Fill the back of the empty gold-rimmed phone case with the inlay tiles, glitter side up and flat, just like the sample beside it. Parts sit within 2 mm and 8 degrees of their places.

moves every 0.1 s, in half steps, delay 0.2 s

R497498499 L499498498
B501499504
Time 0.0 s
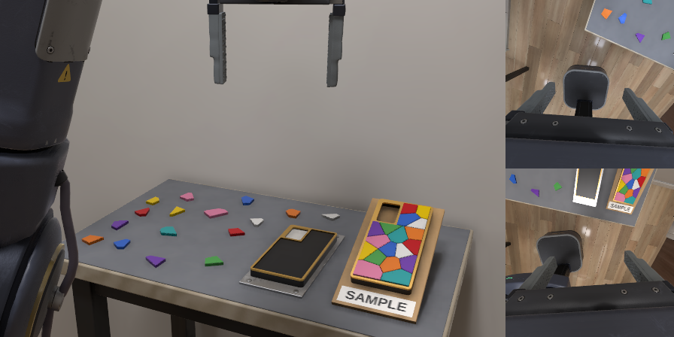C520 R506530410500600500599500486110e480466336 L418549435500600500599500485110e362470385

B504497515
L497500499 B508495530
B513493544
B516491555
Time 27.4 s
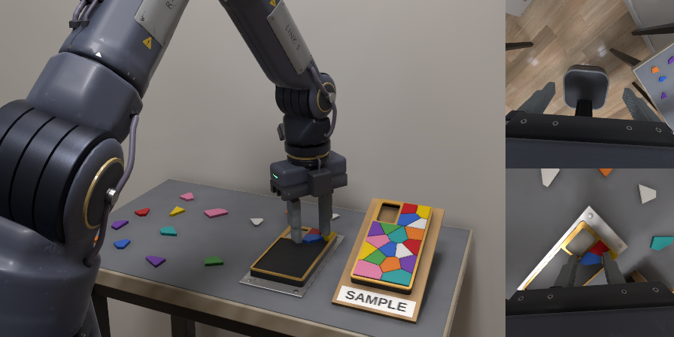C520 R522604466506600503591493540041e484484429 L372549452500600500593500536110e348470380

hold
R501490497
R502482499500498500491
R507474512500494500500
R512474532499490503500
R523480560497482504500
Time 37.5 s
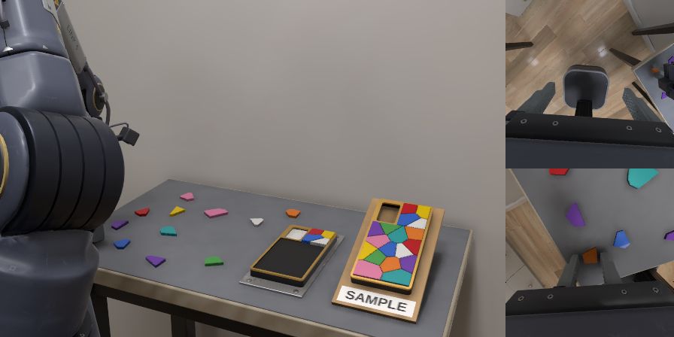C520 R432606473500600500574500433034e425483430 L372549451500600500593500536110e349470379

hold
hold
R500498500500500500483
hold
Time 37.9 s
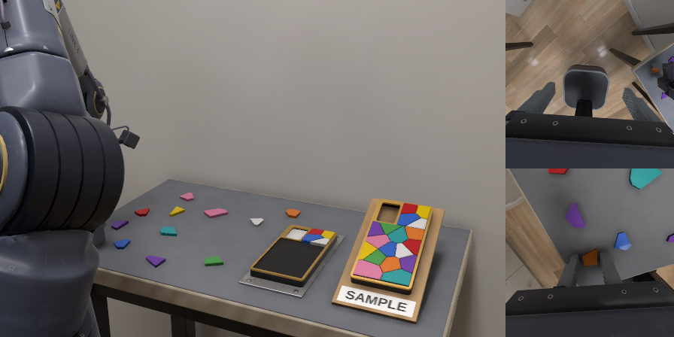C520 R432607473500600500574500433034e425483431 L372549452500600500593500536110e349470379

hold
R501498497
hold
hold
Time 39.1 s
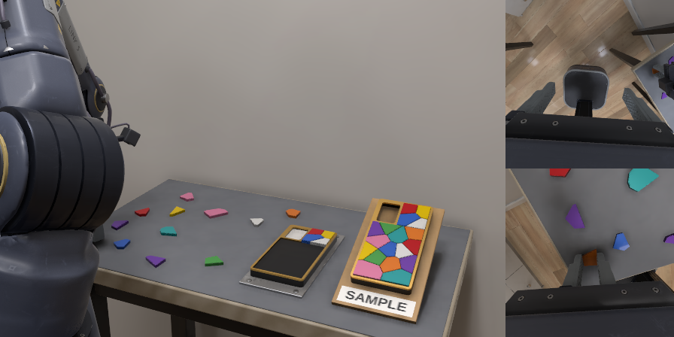C520 R434605473500600501576500435022e427481429 L372549452500600500593500536110e349470379

R593462483501446497500
R607468480501438497500
R613476479503434496500
R618484479503432496500
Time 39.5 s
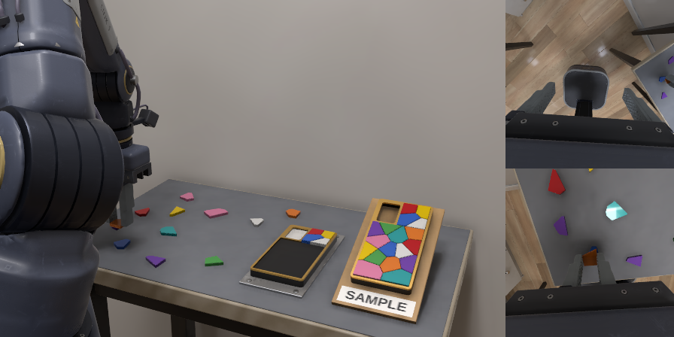C520 R451597470501600502594500465022e443474425 L372549451500600500593500536110e349470379

R616488480502430495500
R616490480502432495500
R616494480502432495500
R613496479503432494500
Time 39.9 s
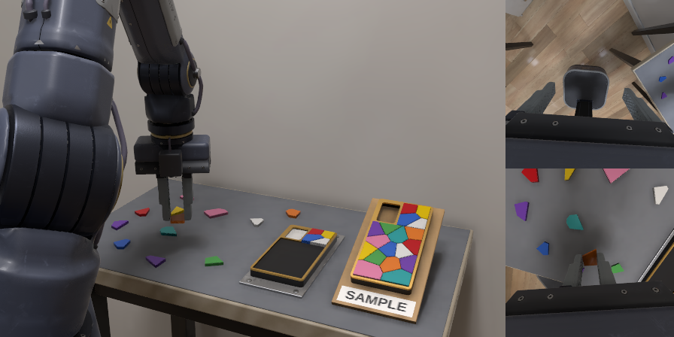C520 R476595465502600504599498515022e463472420 L372549452500600500593500536110e348470379

R613500479503430492500
R611504480501432493500
R614508480501432493500
R611510480501434493500
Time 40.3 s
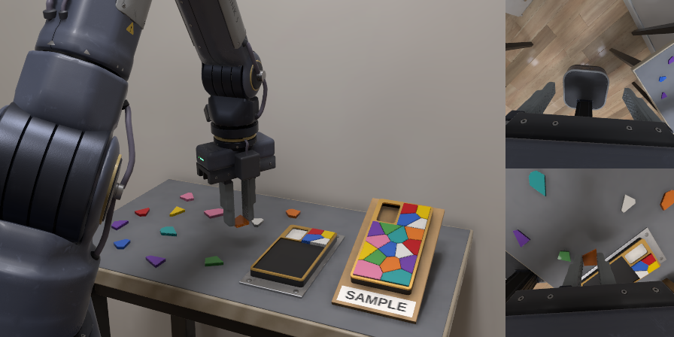C520 R500595461503600507580494560022e477473417 L372549451500600500593500536110e348470379

R598514480501442493500
R579520483502452495500
R548520488503468496500
R523518492501482497500
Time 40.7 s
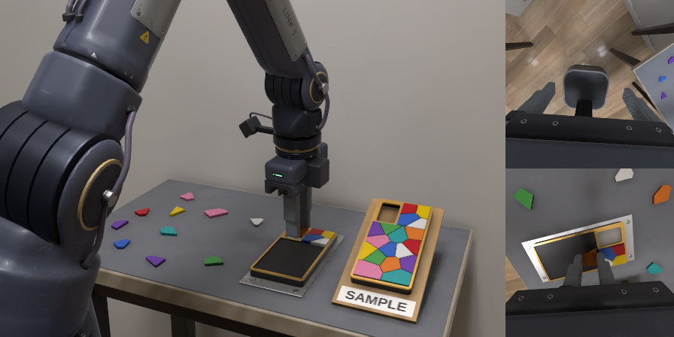C520 R520599458504600509548491587022e488478417 L372549452500600500593500536110e348470380

R507510496
hold
hold
hold
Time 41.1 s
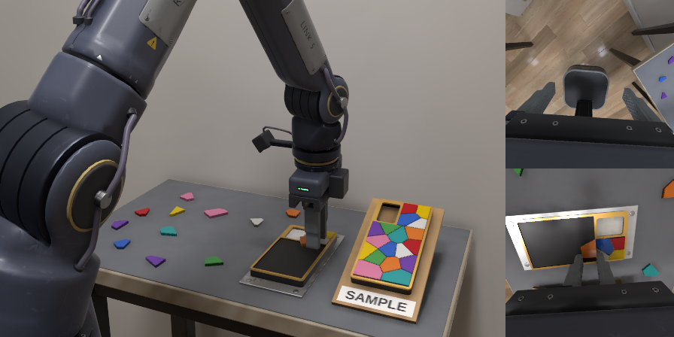C520 R524602457504599509541490591021e490480418 L372549452500600500593500536110e348470380

hold
R502498495
R504496491
R511496490
R513498491
R511500492
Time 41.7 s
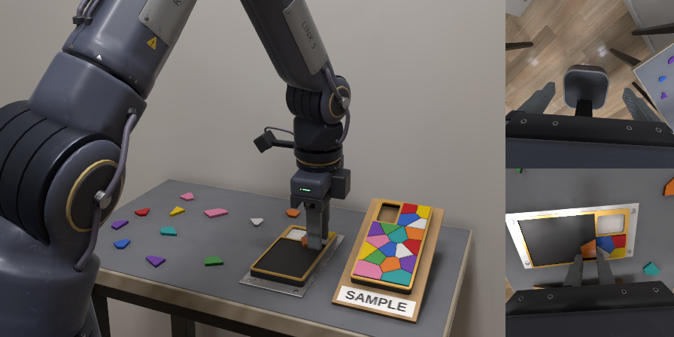C520 R525601456504599509541490591021e491480417 L372549452500600500593500536110e348470380

R510502493
R504502495
R503504496
R499504498
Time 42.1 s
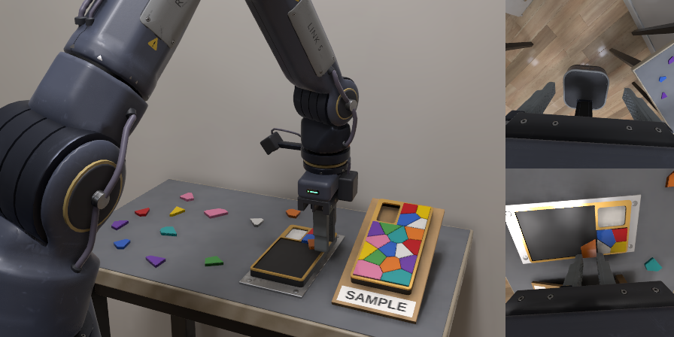C520 R527602455504599509541490591021e492481417 L372549452500600500593500536110e348470380

R499502498
R499500498
hold
hold
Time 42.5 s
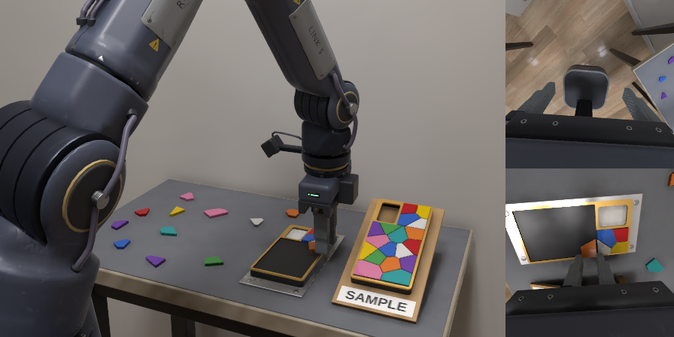C520 R527603455504599509541490591021e492481418 L372549452500600500593500536110e348470380

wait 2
R498498501
R497498504
R496500502
R497502499
hold
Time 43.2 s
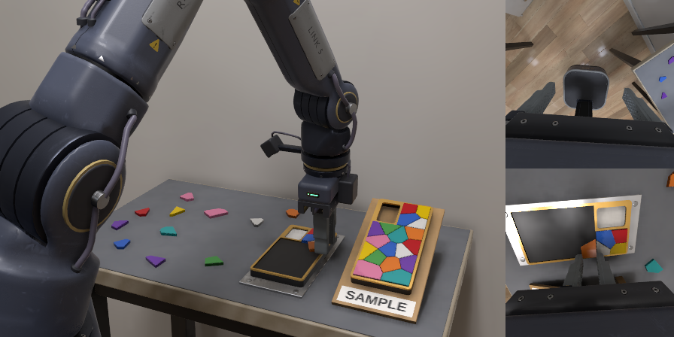C520 R527603456504599509541490591021e492481418 L372549452500600500593500536110e348470380

hold
hold
hold
hold
R497502499
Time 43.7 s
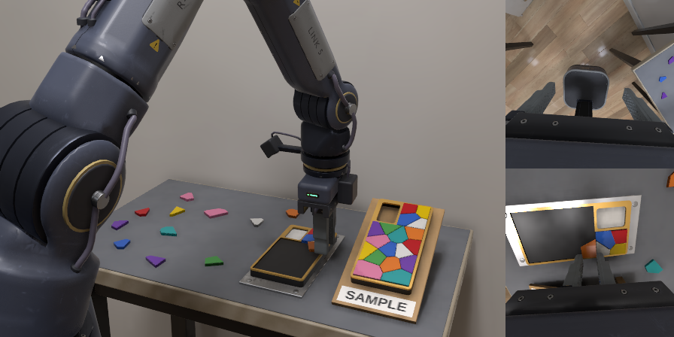C520 R527603456504599509541490591021e492481418 L372549452500600500593500536110e348470380

hold
R495502498
hold
hold
hold
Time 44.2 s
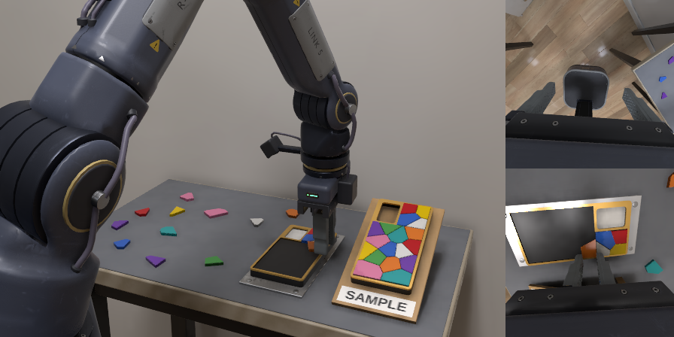C520 R526603456504599509541490591021e492482418 L372549452500600500593500536110e349470380

hold
R499500498500500500514
R499500498500500500506
hold
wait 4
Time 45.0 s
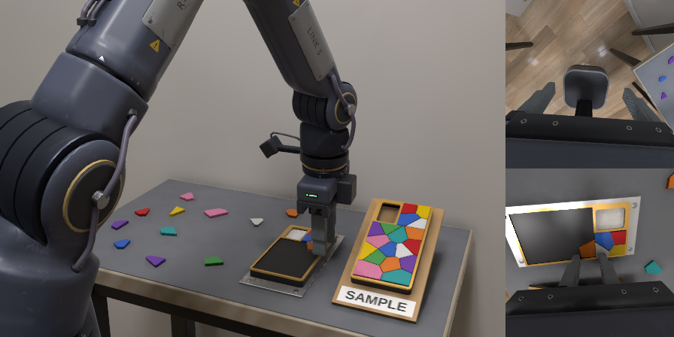C520 R527603456504599509541490591035e492482418 L372549452500600500593500536110e348470380

hold
hold
hold
R499492498e492496502
R496482502503500501472
